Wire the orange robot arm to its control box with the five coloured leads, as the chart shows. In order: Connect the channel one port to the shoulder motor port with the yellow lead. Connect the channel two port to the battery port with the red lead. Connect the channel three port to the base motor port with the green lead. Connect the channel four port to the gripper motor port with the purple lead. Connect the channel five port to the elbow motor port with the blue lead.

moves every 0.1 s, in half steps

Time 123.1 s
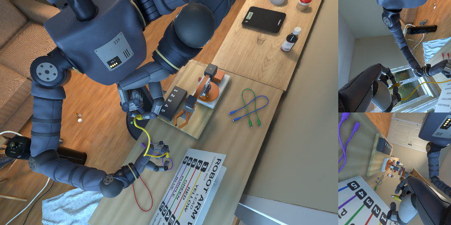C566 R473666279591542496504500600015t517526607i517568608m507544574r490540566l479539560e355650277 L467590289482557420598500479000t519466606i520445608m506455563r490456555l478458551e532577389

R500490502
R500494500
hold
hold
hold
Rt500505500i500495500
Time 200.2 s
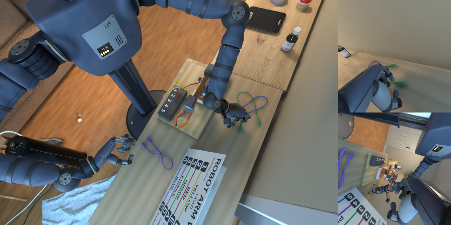C566 R444653283590543496504500600014t517527606i517568608m506543574r490540566l478540559e332596278 L547709320508594466402500478015t517474606i517433608m507457574r490460566l479461559e539618390

L517504488506564503500
L513516489502548502500
L509530495500530500500
L502534498500514500500
L498528500500504500500
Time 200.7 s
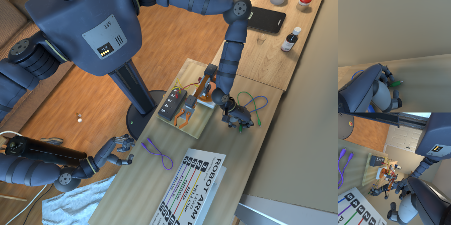C566 R444653283590543496504500600014t517527606i517568608m506543574r490540566l478540559e332596278 L549714318496595468400500510015t517474606i517433608m507457574r490460566l479461559e540617395

L494518499
L494512501
L492506501
L492504501
hold
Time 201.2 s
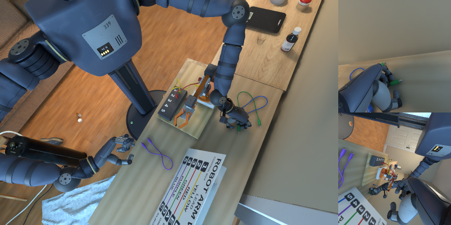C566 R444653283590543496504500600014t517527606i517568608m506543574r490540566l478540559e332596278 L547717318497595468400500510014t517474606i517433608m507457574r490460566l479461559e540619394

hold
hold
Lt500498500i500502500
Lt501496500i501505500
hold
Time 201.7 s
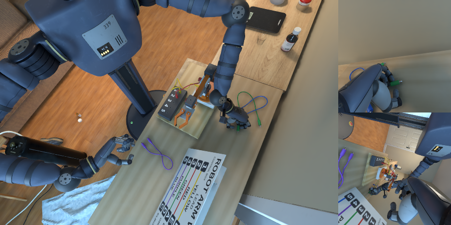C566 R444653283590543496504500600014t517527606i517568608m506543574r490540566l478540559e332596278 L547717318496595468400500510010t517471606i518436608m507457574r490460566l479461559e539619394

Lt500497500i500505500
Lt500498500i500505500
Lt500498500i500505500
Lt500497500i501505500
L500502500t500497500i501505500
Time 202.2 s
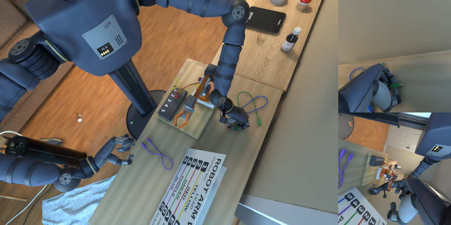C566 R444653283590543496504500600014t517527606i517568608m506543574r490540566l478540559e332596278 L547717318497595468400500510003t517467606i519443608m507457574r490460566l479461559e539619394

Lt500496500i501505500
Lt500499499i500502499
Lt501496498i501504497m500500497r500500498l500500498
L500502500t501493496i501506495r500500497
Lm500500497l501500497
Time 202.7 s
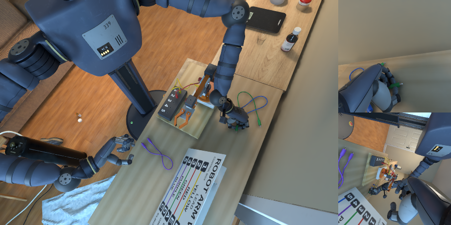C566 R444653283590543496504500600014t517527606i517568608m506543574r490540566l478540559e332596278 L547718318496595468401500510000t518466606i519444607m507457571r490460563l479461557e539619394

Lt500493497i501507497m500500497r500500497
Lm500500497r500500497l501499498
Lm500500497l500500498
Lm500500497r500500497l500500498
Lt500492496i501508496m500500497l500500498
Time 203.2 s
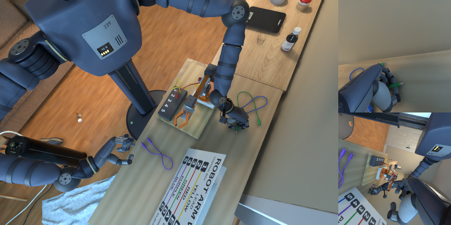C566 R444653283590543496504500600014t517527606i517568608m506543574r490540566l478540559e332596278 L547717318496595468400500510000t518466606i519445607m507456567r491460559l479461554e539619394

R490500499 L500492500t501487493i502512493m500500497r499499498l500499498
R478500496 L500484500t502485492i503514492r499499498
R457500491 L502470502i503515491m500499498l500499499
R437498487 L501456506t501488494i502512494r500499498l500499499
R429498486 L506444515t500492496i501507496m500499498l500499499
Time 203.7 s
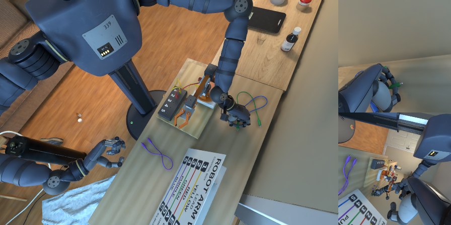C566 R435653282590542496504500600014t517527606i517568608m506543574r490540566l478540559e325597283 L548711319497595468400500510000t518465606i519445608m507456563r490459557l478459552e541615397

R429500486 L512436521t500493496i501507496r500499499l500499499
R445500490 L519428530t500492496r500498499
R464500494 L522420539t501491495i502508495
R482500496 L529416550t501489494i502510494e514444574
L534416558t501488493i502511493e509442584
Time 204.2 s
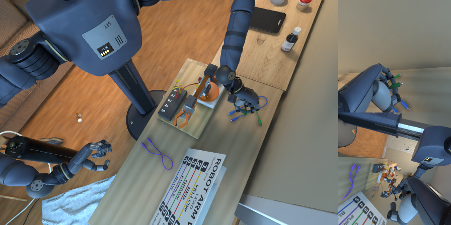C566 R422653279591542496504500600014t517527606i517568608m506543574r490540566l478540559e316598290 L554689329497594467400500510000t518466606i519445608m507455562r490457556l478458551e546602412

L533416562t501486492i502513492
L533416562t501485491i502514491
L531414560t501484491
L528408554
L523402545
